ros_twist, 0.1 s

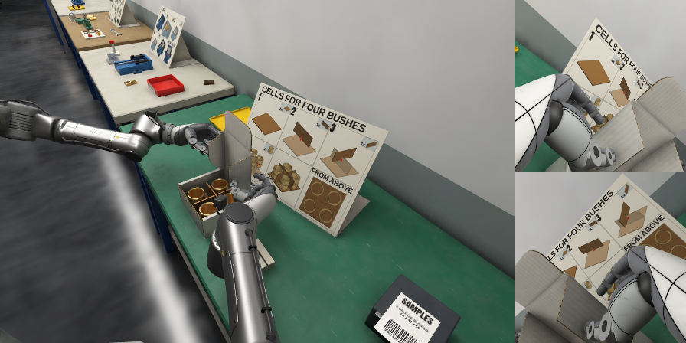R 619 -146 150, 45 88 -17, 89 -46 0, 26, tips 13 19 133, 16 76 135, 7 47 80, -11 43 71. L 662 17 149, -5 -99 -16, -100 5 0, 25, tips 14 -20 134, 16 -76 136, 7 -47 79, -11 -44 72. Base. Camera 225 -533 624, 58 52 -63, 67 -74 0

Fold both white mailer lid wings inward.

right_twist: {linear: {x: 0.012, y: 0.011, z: 0.019}, angular: {x: -0.09, y: 0.00, z: 0.66}}
right_gripper: {position: 0.027}
right_thumb: {thumb_x: 0.005, thumb_y: 0.013, thumb_z: 0.010}
right_index: {index_x: 0.000, index_y: 0.000, index_z: 0.000}
right_middle: {middle_x: 0.000, middle_y: 0.000, middle_z: 0.000}
right_ring: {ring_x: 0.000, ring_y: 0.000, ring_z: 0.000}
left_twist: {linear: {x: 0.019, y: -0.017, z: 0.019}, angular: {x: -0.08, y: -0.02, z: -0.65}}
left_gripper: {position: 0.027}
left_thumb: {thumb_x: 0.003, thumb_y: -0.009, thumb_z: -0.004}
left_index: {index_x: 0.000, index_y: 0.000, index_z: 0.000}
left_middle: {middle_x: 0.000, middle_y: 0.000, middle_z: 0.000}
left_ring: {ring_x: 0.000, ring_y: 0.000, ring_z: 0.000}
cmd_vel: {linear: {x: 0.000, y: 0.000}, angular: {z: 0.00}}
